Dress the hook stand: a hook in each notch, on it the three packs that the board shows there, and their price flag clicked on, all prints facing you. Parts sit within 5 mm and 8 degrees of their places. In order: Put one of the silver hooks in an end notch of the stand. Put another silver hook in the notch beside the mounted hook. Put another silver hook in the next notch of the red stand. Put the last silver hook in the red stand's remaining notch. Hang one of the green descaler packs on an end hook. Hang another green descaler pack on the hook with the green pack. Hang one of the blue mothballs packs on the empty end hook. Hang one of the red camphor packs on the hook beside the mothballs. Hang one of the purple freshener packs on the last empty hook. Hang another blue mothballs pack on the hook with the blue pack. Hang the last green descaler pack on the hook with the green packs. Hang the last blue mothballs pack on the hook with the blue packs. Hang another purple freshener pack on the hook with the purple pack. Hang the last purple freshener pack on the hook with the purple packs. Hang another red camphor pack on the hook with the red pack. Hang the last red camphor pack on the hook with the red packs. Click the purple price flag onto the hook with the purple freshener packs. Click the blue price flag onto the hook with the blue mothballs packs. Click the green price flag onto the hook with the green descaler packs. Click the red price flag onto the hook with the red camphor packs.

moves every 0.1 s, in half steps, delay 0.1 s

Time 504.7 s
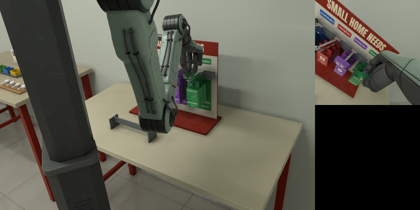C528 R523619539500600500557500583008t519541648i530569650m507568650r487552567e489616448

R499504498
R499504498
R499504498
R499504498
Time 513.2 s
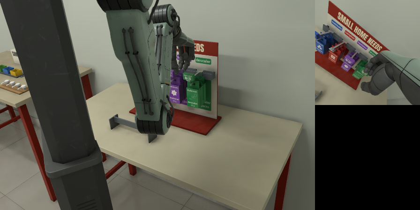C528 R513608528499600500556500583032t519530648i530582650m508581650r487548580e486616447

R512500493500502500500 B500500510
R512500493500504500500 B500500510
R515500494500504500500 B500500510
R518500491500504500500 B500500511
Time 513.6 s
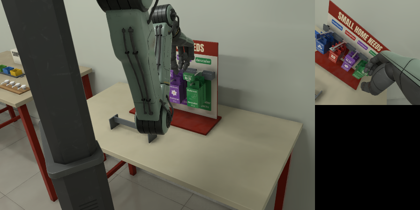C528 R513608528500600500556501583032t519530648i530582650m508581650r487549580e486616448

R518500491500504500500 B500500511
R517500492500504500500 B500500511
R517500492500506500500 B500500512
R518500491500506500500 B500500513
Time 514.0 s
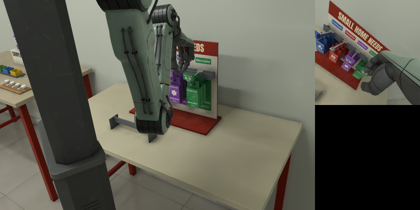C528 R513608528499600500555501583032t519530648i530582650m508581650r487548580e486616448

R520500490500504500500 B500500513
R520500490499504498500 B500500513
R520500490499506498500 B500500514
R521500492500506500500 B500500514
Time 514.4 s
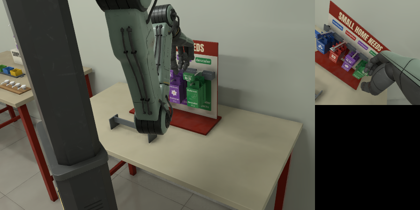C528 R512608528500600499555501583032t519530648i530582650m508581650r487548580e485617448

R523500490500506500500 B500500514
R524500489502506499500 B500500515
R524500489502506499500 B500500516
R523500488500506500500 B500500516
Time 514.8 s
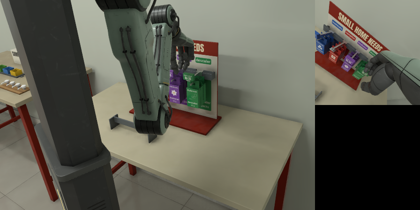C528 R513608529500600500555500583032t519530648i530582650m508581650r487548580e485617448

R523500488500506500500 B500500516
R524500489499508498500 B500500516
R526500488499508498500 B500500517
R528498487500506500500 B500500518
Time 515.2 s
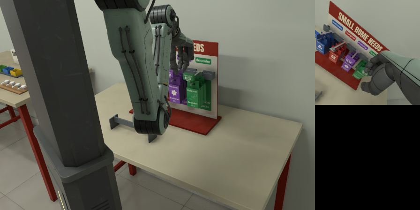C528 R512608529500600500556500583032t519530648i530582650m508581650r487548580e484617448

R528500487500506500500 B500500518
R528500487500508500500 B500500518
R529500488500508500500 B500500518
R529500488500508500500 B500500518
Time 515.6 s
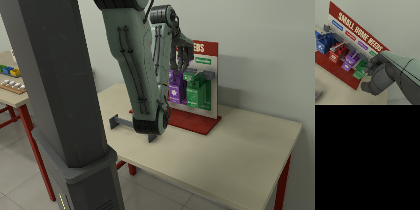C528 R512608529499600500555500583032t519530648i530582650m508581650r487548580e484617449

R530500487499508498500 B500500519
R531498484499508498500 B500500520
R531498484500508500500 B500500520
R529500486500508500500 B500500520
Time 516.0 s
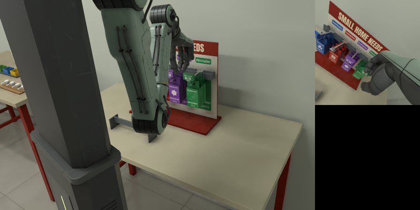C528 R512608529499600500555500583032t519530648i530582650m508581650r487548580e483617449

R532500486499508498500 B500500520
R534500485499508498500 B500500520
R534500485500508500500 B500500520
R534500485500508500500 B500500521
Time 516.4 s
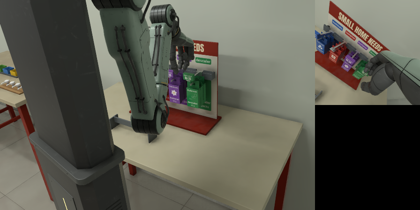C528 R513608528499600500555501583032t519530648i530582650m508581650r487548580e483617450

R532500486500508500500 B500500522
R531500484500510500500 B500500522
R534500485499510498500 B500500522
R537500482499510498500 B500500522
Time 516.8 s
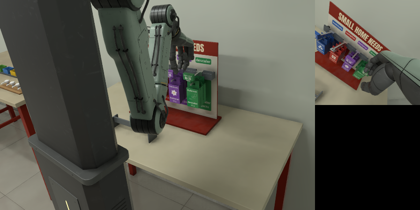C528 R512608528499600500556501583032t519530648i530582650m508581650r487548580e482617450

R537500482502508499500 B500500522
R535500484502508499500 B500500522
R535500484499510498500 B500500523
R535500484499510498500 B500500523
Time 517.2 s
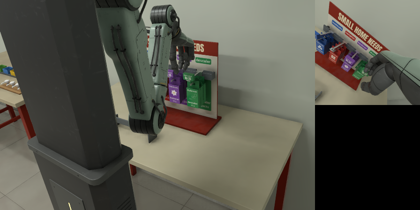C528 R513608528499600500555500583032t519530648i530582650m508581650r487549580e481617450

R537500482500510500500 B500500523
R538500481500510500500 B500500523
R537500482499510498500 B500500524
R537500482499510498500 B500500524
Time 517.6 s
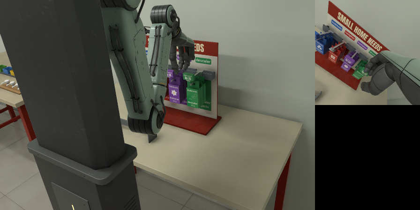C528 R513608528499600500556500583032t519530648i530582650m508581650r487548580e480617450

R537500482500510500500 B500500524
R538500481500510500500 B500500524
R538500481499510498500 B500500524
R538500481499510498500 B500500524
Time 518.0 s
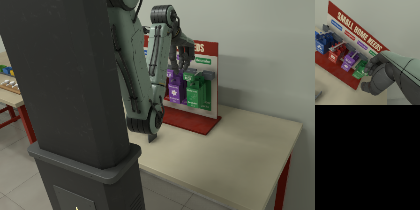C528 R513608528499600500556500583032t519530648i530582650m508581650r487549580e479617451

R538500481500510500500 B500500524
R538500481500510500500 B500500524
R538500481499510498500 B500500525
R540500483499510498500 B500500525
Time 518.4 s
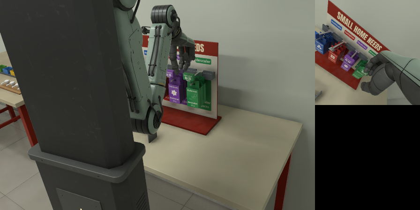C528 R513608528499600500556501583032t519530648i530582650m508581650r487548580e478617451

R540500483500510500500 B500500525
R540500480500510500500 B500500525
R540500480499510498500 B500500525
R540498480499512498500 B500500524
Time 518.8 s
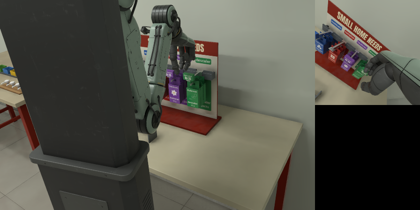C528 R514608528499600500556501583032t519530648i530582650m508581650r487548580e477617452

R540498480502512499500 B500500525
R538500481502510499500 B500500525
R538500481499510498500 B500500525
R540500480499510498500 B500500525
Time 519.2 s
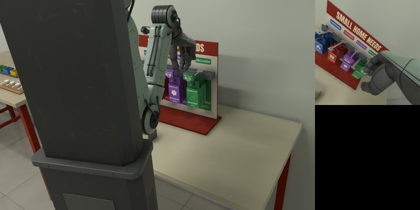C528 R514608528499600500556500583032t519530648i530582650m508581650r487548580e476617452

R541500482500510500500 B500500525
R541500482500510500500 B500500525
R540500480499512498500 B500500525
R540500480499512498500 B500500525
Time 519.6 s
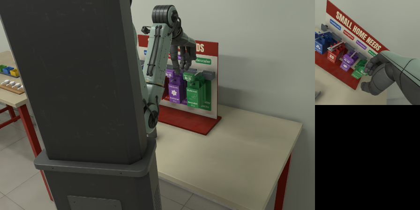C528 R514608528499600500556500583032t519530648i530582650m508581650r487548580e475617453

R538500481500510500500 B500500525
R538500481500510500500 B500500525
R540500480499510498500 B500500525
R540500480499510498500 B500500525
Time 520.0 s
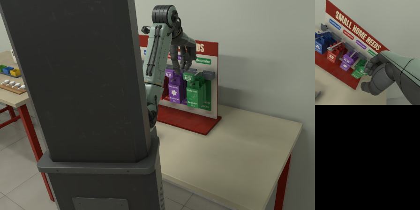C528 R515608528499600500557500582032t519530648i530582650m508581650r487548580e474617453

R540500480500510500500 B500500525
R540500480500512500500 B500500525
R538500481499512498500 B500500525
R538500481499510498500 B500500524
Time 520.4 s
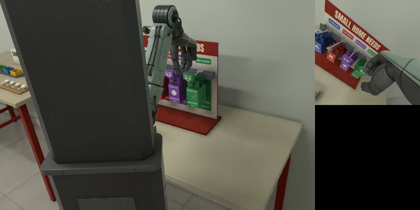C528 R515608527499600500557501582032t519530648i530582650m508581650r487548580e474617453

R540500480499510498500 B500500524
R540500480500510500500 B500500524
R538498481500510500500 B500500525
R538498481500510497500 B500500524
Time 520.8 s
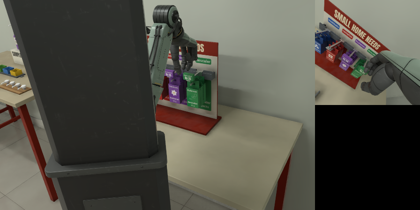C528 R515608527499600500558501582032t519530648i530582650m508581650r487548580e473617454

R538500481500510497500 B500500524
R537500480500510500500 B500500524
R538500481500510500500 B500500524
R538500481499510498500 B500500523
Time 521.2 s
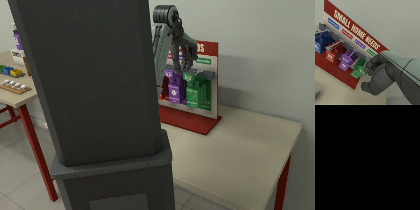C528 R516608527499600500558500582032t519530648i530582650m508581650r487548580e472617454

R538500481499510498500 B500500523
R536500481500510500500 B500500523
R536500481500510500500 B500500523
R536500481499510498500 B500500522
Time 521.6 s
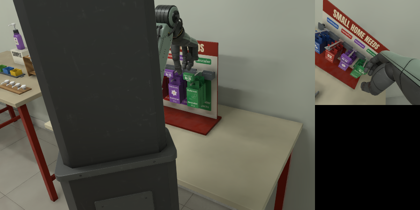C528 R516608527499600500558500581032t519530648i530582650m508581650r487548580e471617454

R537500482499510498500 B500500522
R537500482500510500500 B500500522
R534500482500510500500 B500500522
R534500482499508498500 B500500522
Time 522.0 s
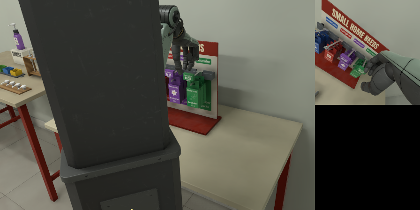C528 R517608526499600500559501581032t519530648i530582650m508581650r487548580e471616455

R534498482499508498500 B500500521
R534498482500510500500 B500500521
R534500482500510500500 B500500521
R532502483500508500500 B500500521
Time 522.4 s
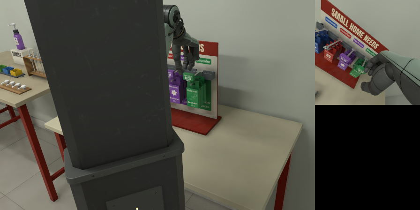C528 R517608526499600500559501581032t519530648i530582650m508581650r487548580e470616455

R532500483499508498500 B500500520
R532500483499510498500 B500500520
R532500483500510500500 B500500520
R532500483500508500500 B500500519
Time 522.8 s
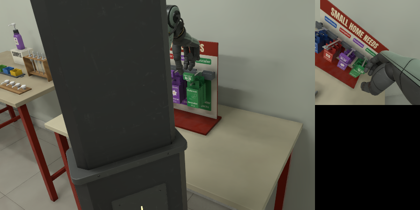C528 R518608526499600500559501580032t519530648i530582650m508581650r487548580e470616455

R531500484500508500500 B500500519
R531500484499508498500 B500500519
R528500484499508498500 B500500518
R528500484502508499500 B500500518
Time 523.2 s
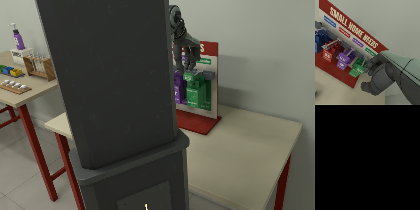C528 R518608526499600500560501580032t519530648i530582650m508581650r487549580e470616455

R531500484502508499500 B500500518
R528500484500508500500 B500500517
R526498485499508498500 B500500517
R528498487499506498500 B500500517
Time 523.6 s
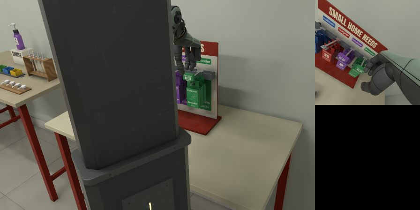C528 R519608525499600500560500580032t519530648i530582650m508581650r487548580e469616454

R528500487500506500500 B500500516
R525500486500508500500 B500500516
R526500485500508500500 B500500516
R525500486500506500500 B500500515
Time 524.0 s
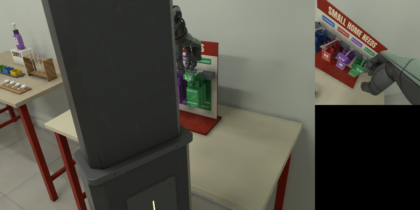C528 R519608525499600500560500580032t519530648i530582650m508581650r487548580e469615455

R523500488499506498500 B500500514
R523500488499506498500 B500500514
R523500488500506500500 B500500514
R522500486500506500500 B500500514
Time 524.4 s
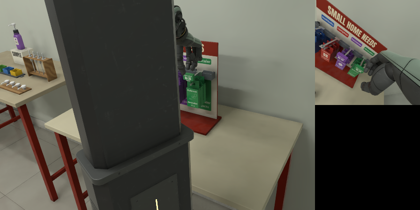C528 R520608525500600500561500580032t519530648i530582650m508581650r487548580e469615455

R520500487500506500500 B500500513
R522500489500506500500 B500500512
R520500490500506500500 B500500512
R518500491499506498500 B500500512
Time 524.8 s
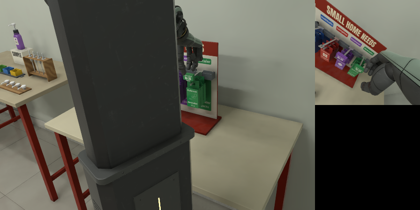C528 R520608525499600500561500579032t519530648i530582650m508581650r487548580e469615454

R517498490499504498500 B500500511
R519498488500504500500 B500500511
R518500491500504500500 B500500511
R517500492500504500500 B500500510
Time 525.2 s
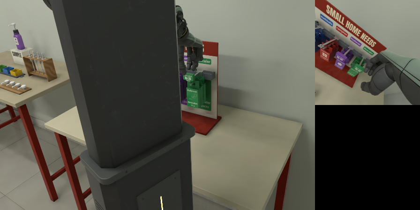C528 R520608524499600500561501579032t519530648i530582650m508581650r487548580e469615454

R516500491500504500500 B500500509
R516500491500506500500 B500500509
R516500491 B500500509
R514500492499504498500 B500500508
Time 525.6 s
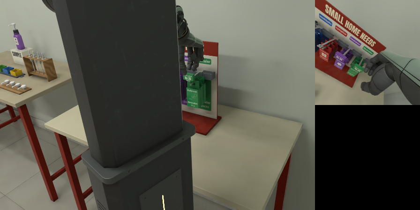C528 R521608524499600500562501579032t519530648i530582650m508581650r487548580e469615454

R512500493 B500500507
R512500493500504500500 B500500507
R512500493 B500500507
R511500494500502500500 B500500506
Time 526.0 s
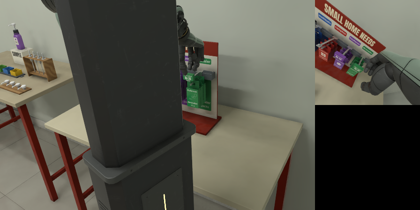C528 R521608524499600500562501578032t519530648i530582650m508581650r487548580e469614454

R510500493500502500500 B500500506
R508500494500504500500 B500500505
R506500495 B500500505
R509500496 B500500504
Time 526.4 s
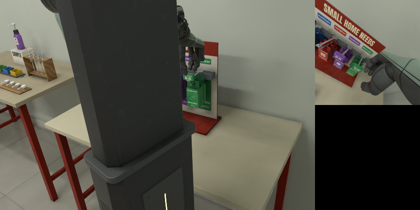C528 R522608524499600500562501578032t519530648i530582650m508581650r487548580e469614454

R509500496500502500500 B500500504
R506498495 B500500503
R505498496500502500500 B500500503
R503500498 B500500502
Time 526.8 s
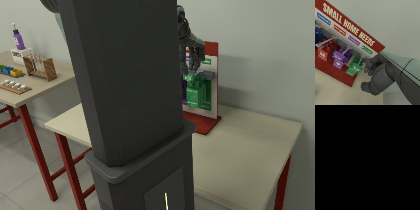C528 R522608524499600500562501578032t519530648i530582650m508581650r487548580e469614454

R503500498 B500500502
R503500498
R504500499500502500500
R503500498
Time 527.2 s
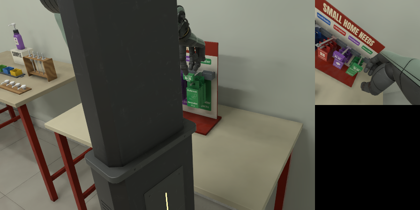C528 R522608523499600500562501578032t519530648i530582650m508581650r487548580e469614454

hold
hold
R502500499
hold
R500500500
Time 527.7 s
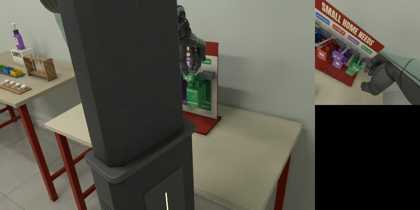C528 R523608523499600500563501578032t519530648i530582650m508581650r487548580e469614454

hold
hold
B502500500
B507500501
B514500503
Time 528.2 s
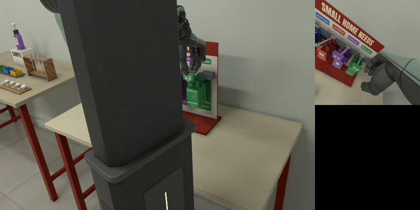C528 R523608523499600500563501578032t519530648i530582650m508581650r487548580e469614454

B522500504
B529500505
B536500507
B542500508
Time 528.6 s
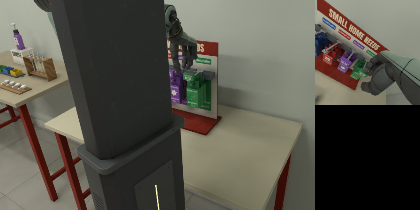C528 R514608532499600500562501578032t519530648i530582650m508581650r487548580e463614461

B547500509
B551501510
B556501510
B559501509
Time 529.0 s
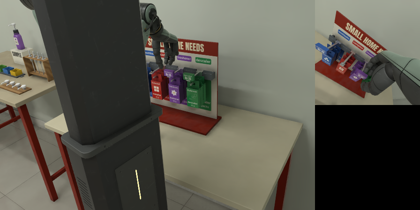C528 R493608552499600500559501580032t519530648i530582650m508581650r487548580e442614480

B561501509
B562501510
B562501510
B561501510
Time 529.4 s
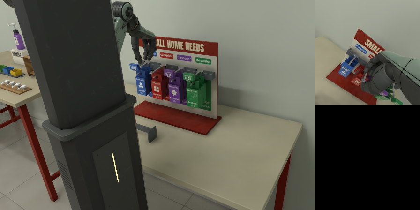C528 R472608570499600500557501582032t519530648i530582650m508581650r487548580e426614494

B559500509
B556500509
B553501511
B549501510
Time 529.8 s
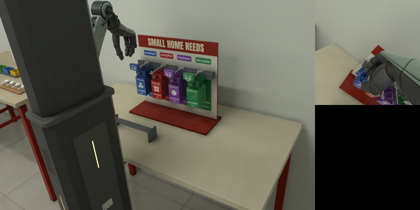C528 R449608589499600500555501584032t519530648i530582650m508581650r487548580e405614512

B544500506
B538500505
B531500506
B524500505
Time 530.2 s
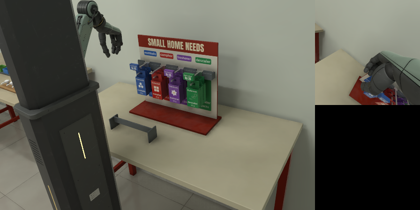C528 R432608602499600499553501585032t519530648i530582650m508581650r487548580e389614525

B518500503
B510500502
hold
hold
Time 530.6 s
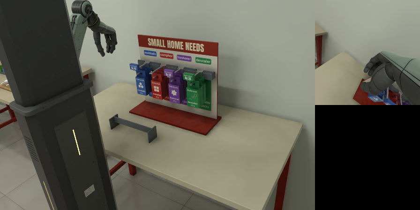C528 R426608606500600499552501585032t519530648i530582650m508581650r487548580e382614530

hold
hold
hold
hold
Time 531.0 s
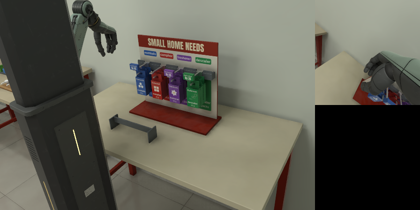C528 R426608606499600500552501585032t519530648i530582650m508581650r487548580e382614530

hold
hold
R500504500
R498514501e500514500
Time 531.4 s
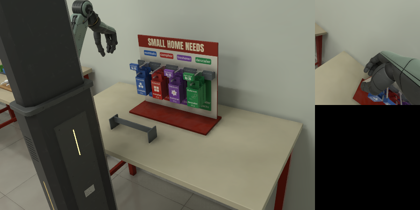C528 R426608606499600500552501585032t519530648i530582650m508581650r487548580e382614530

R498528501e501530502
R500538500e500540500
R502546499e496542495
R502550499e494542492
